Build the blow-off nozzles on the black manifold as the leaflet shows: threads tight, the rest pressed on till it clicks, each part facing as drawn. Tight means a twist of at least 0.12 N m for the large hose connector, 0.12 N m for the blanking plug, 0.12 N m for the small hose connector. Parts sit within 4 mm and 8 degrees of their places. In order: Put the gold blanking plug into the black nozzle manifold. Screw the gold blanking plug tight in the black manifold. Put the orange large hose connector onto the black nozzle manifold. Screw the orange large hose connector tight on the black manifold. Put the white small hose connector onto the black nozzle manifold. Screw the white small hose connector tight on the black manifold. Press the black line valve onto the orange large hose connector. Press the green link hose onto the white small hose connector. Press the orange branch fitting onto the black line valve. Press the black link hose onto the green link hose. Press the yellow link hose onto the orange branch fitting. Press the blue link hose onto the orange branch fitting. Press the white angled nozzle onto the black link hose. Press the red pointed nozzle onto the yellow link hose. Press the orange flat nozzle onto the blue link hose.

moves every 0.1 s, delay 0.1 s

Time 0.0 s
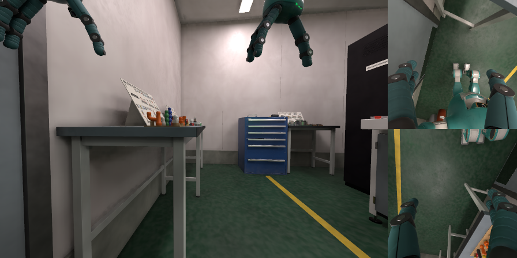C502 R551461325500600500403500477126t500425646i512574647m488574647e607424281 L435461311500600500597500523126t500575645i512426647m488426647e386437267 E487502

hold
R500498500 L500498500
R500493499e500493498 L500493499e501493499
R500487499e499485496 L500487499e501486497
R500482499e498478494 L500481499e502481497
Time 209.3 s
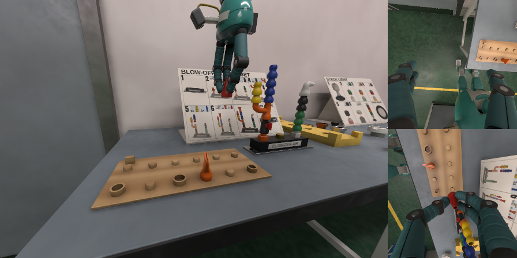C515 R521494326498600506479494598009t500487645i512513647m488513647e593449308 L417457297500600500596500528126t500575645i512426647m488426647e384426236 E484515

R537472522
R535474520501500499500t500516493i500484493m500483493
R531481518502500499500t500515493i500485493m500484493
R526491515502500500500
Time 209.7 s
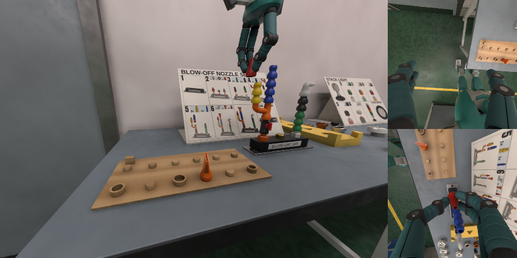C515 R537482335498600507479493598009t500487645i512513647m488513647e603445301 L417457297500600500596500528126t500575645i512426647m488426647e384427236 E484515

R515503509
R505511503
R501510500
hold
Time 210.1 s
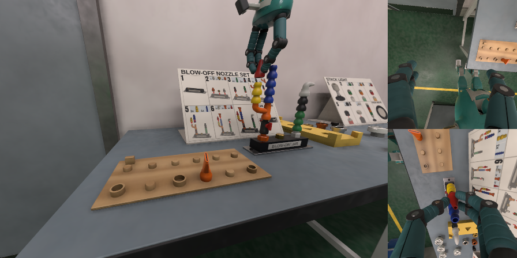C515 R543484338498600508479492597009t500487645i512513647m488513647e607446299 L417457297500600500596500528126t500575645i512426647m488426647e384426236 E484515

hold
hold
R499501500
R498502500
R498503500501500500500
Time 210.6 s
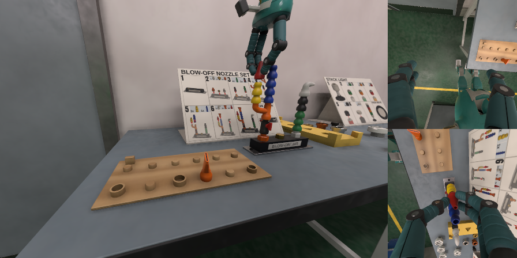C515 R543484338498600508479491597009t500487645i512513647m488513647e607446299 L417457297500600500596500528126t500575645i512426647m488426647e384426236 E484515

R499504499
R500504499
R500504500
R500505500
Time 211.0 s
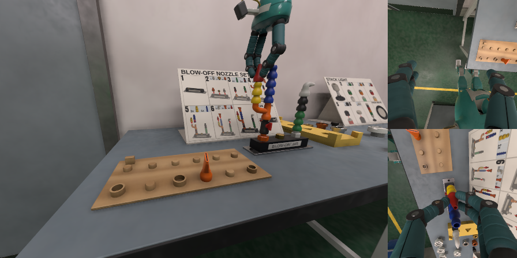C515 R542486338498600509479491597009t500487645i512513647m488513647e607447299 L417457297500600500596500528126t500575645i512426647m488426647e384426236 E484515

R499505500
R499505500
R500506499
R500506500
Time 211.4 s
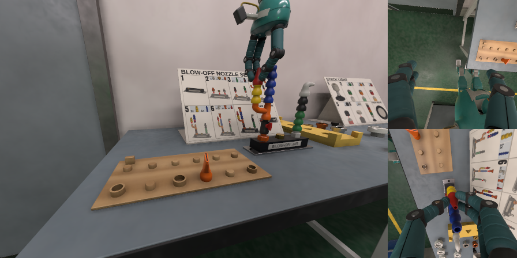C515 R542488338498600509479491597009t500487645i512513647m488513647e608447299 L417457297500600500596500528126t500575645i512426647m488426647e384426236 E484515

R500506500
R500507500t500517492i500483492m500482491
R500500501t500520490i500480490m500479490
Rt500521489i500479490
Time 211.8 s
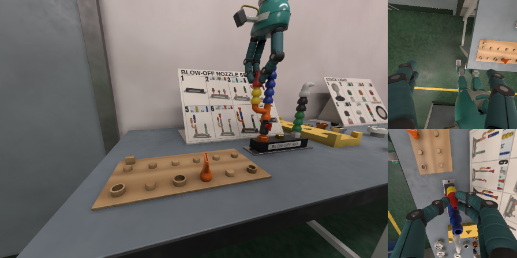C515 R542489338498599510479490597009t500487645i512513646m488513647e608448299 L417457297500600500596500528126t500575645i512426647m488426647e384427236 E484515

hold
hold
hold
hold
R499499500t500519491i500481491m500480490
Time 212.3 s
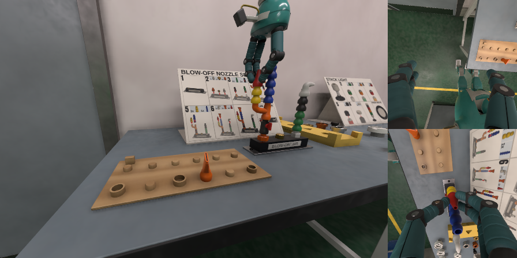C515 R542489338498600509479491597009t500487644i512513646m488513647e608448299 L417457297500600500596500528126t500575645i512426647m488426647e384426236 E484515

Rt500520490i500480490m500479490
Rt500521490i500479490
hold
Rm500478489
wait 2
Rt500511495i500489495m500489495
Rt500501500i500499500m500500501
R500500500t500498500i500502500m500502500
Rt500497500i500503500m500503500
Rt500497500i500504500m500504500
R499498500t500492500i500508500m500509500
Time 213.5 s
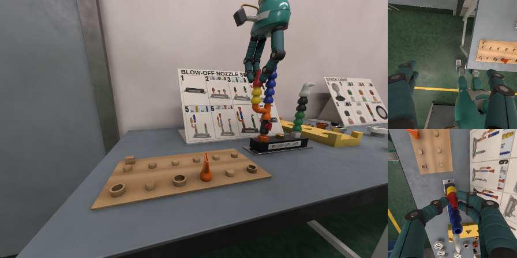C515 R542489338498600509479491597014t500484645i512515647m488515647e608448299 L417457297500600500596500528126t500575645i512426647m488426647e384426236 E484515

R499489500t500488500i500509500m500511499
R499478499500499500500t500491500m500508499
R494473493500496500500
R487475486500491499500m500501500
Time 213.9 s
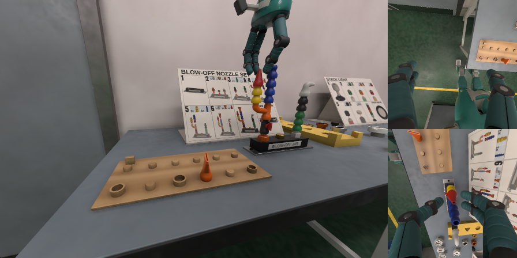C515 R542482337498600509478490597033t500474645i512524647m488525646e607446299 L417457297500600500596500528126t500575645i512426647m488426647e384427236 E484515

R481497480500483498500
R476521477500475498500
R475533477499471498500
R475534477499471498500e490510510
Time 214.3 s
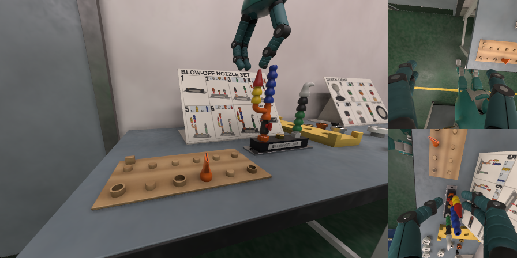C515 R533484328498600509450491586034t500474645i512525647m488525646e603446301 L417457297500600500596500528126t500575645i512426647m488426647e384426236 E484515

R475534477498471498500e487510511
R474534477498471498500
R474535477498471498500
R474534477498472499500
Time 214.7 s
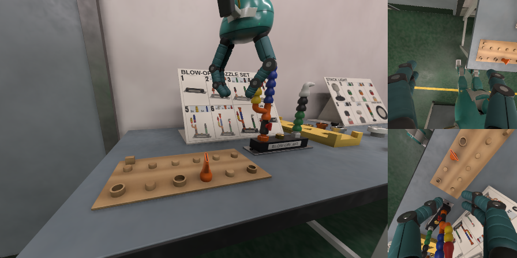C515 R521500318498600506417496556034t500474645i512525647m488525646e597451307 L417457297500600500596500528126t500575645i512426647m488426647e384427236 E484515

R475534477498473499500
R476531478498474498500
R480527482498477499500
R485524486498481499500
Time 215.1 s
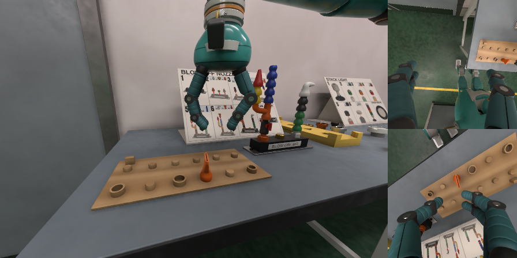C515 R511514308500600502402499518034t500474645i512525647m488525646e587459313 L417457297500600500596500528126t500575645i512426647m488426647e384426236 E484515

R491519492499487499500
R496515497499493500500
R499509499e500501500
hold
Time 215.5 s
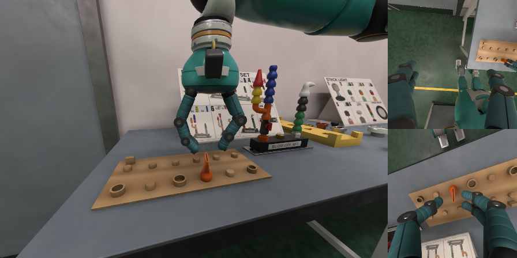C515 R507522305500600500400500501034t500474645i512525647m488525646e581465315 L417457297500600500596500528126t500575645i512426647m488426647e384426236 E484515

R500499500500500500500
hold
R500501501t500502500i500498500m500498500
R501509501t500503499i500497499m500497499
R501517500t500502500i500498500m500498500
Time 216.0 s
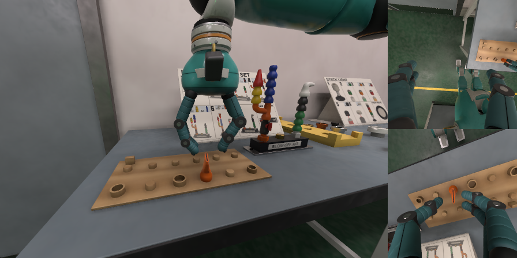C515 R507522305500600500400500501034t500474645i512525647m488525646e581464315 L417457297500600500596500528126t500575645i512426647m488426647e384427236 E484515

R500521499t500504499i500496499m500497499
R500521500t500500501i500500501m500500501
R500517500t500503500i500497500m500497500
R500511500t500499501i500502501m500501501
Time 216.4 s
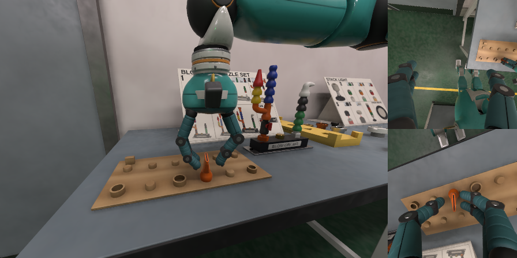C515 R507531305500600500400500501028t500477645i512521646m488522646e581469315 L417457297500600500596500528126t500575645i512426647m488426647e384426236 E484515

R500505500i500501500
hold
hold
Rt500504500i500495500m500495500
R500500499t500505500
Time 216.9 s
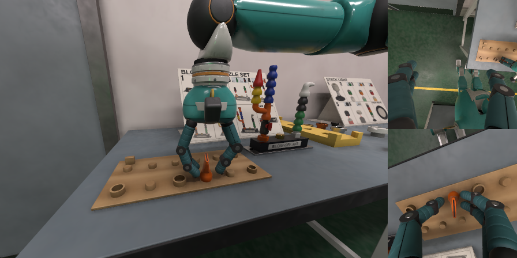C515 R507533305500600500400500501029t500476645i512523647m488523647e581471315 L417457297500600500596500528126t500575645i512426647m488426647e384427236 E484515

Rt500505500i500495500m500494500
Rt500505500i500495500m500494500
Rt500505500i500495500m500494500
Rt500505500i500495500m500494500
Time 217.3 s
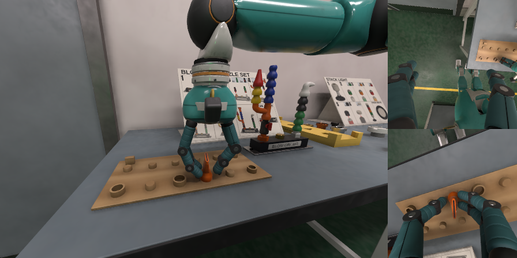C515 R507534305500600500400500501018t500482645i512517647m488517647e581471315 L417457297500600500596500528126t500575645i512426647m488426647e384427236 E484515

Rt500505500i500495500m500494500
Rt500502500i500494500m500499500
Rt500504498i500496498m500495498
Rt500514493i500490495m500488494
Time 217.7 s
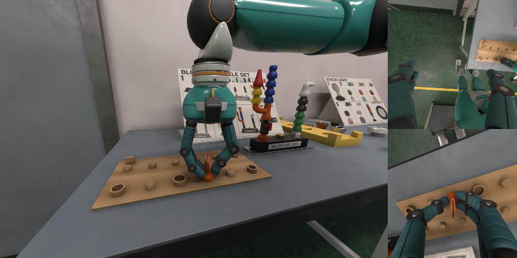C515 R507533305500600500400500501011t500485646i512513648m488513648e581471315 L417457297500600500596500528126t500575645i512426647m488426647e384427236 E484515

R500498500t500522489i500484492m500482492
R500488500t500518492i500487494m500485494
R500476501t500516493i500486494m500485493
R501464501m500484493
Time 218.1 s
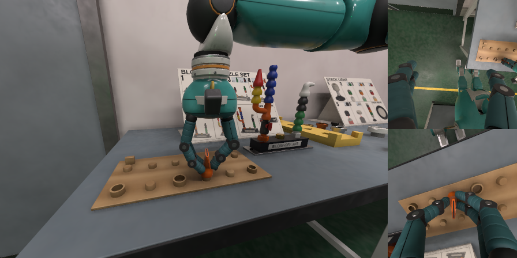C515 R507530305500600500400500501008t500488644i512513647m488513647e581470315 L417457297500600500596500528126t500575645i512426647m488426647e384427236 E484515

R503456503500501500500t500515493
R509453507500510500500
R516453512500520500500t500517492i500483493m500482492
R523457517501525500500e522474488
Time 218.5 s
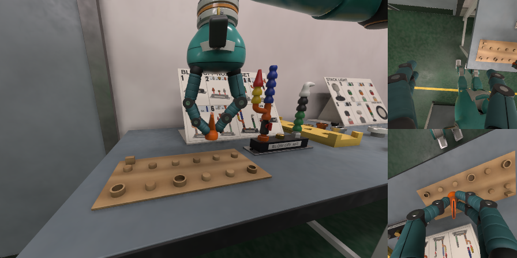C515 R510511307500600500401500511008t500488644i512513647m488513647e584460314 L417457297500600500596500528126t500575645i512426647m488426647e384427236 E484515

R528463521501526500500t500519490i500481491m500480490e527477485
R530467523501525500500e527481484
R531468525500525500500
R531469526500526501500
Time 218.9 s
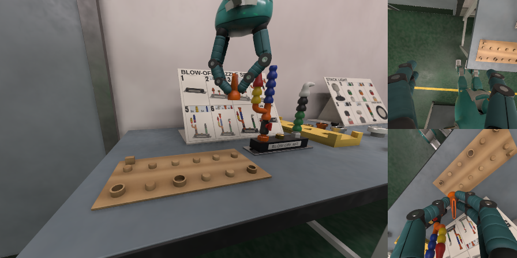C515 R522494316500600502413499548007t500488644i512513647m488513647e594450308 L417457297500600500596500528126t500575645i512426647m488426647e384427236 E484515

R532470526501526501500
R532469526501525500500
R532469525501525500500
R532470525501525500500t500519490i500480490m500479489
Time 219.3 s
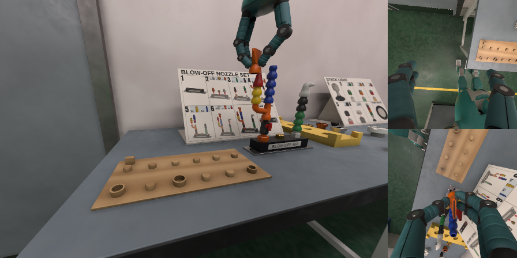C515 R537480328499600502438497578007t500489644i512513647m488513647e603446302 L417457297500600500596500528126t500575645i512426647m488426647e384427236 E484515

R531472525501524500500t500520490m500478489
R527480522501521500500
R522490518501517500500
R513502511501510500500
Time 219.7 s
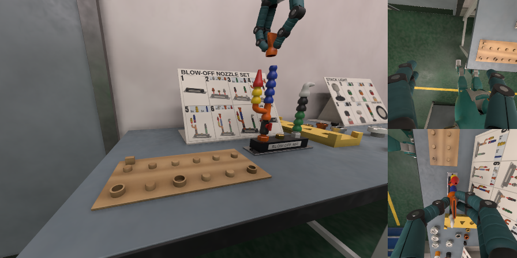C515 R549470338499600504468496595007t500489644i512513647m488513647e606443298 L417457297500600500596500528126t500575645i512426647m488426647e384427236 E484515

R505510504500504500500
R501509501500501500500
hold
hold
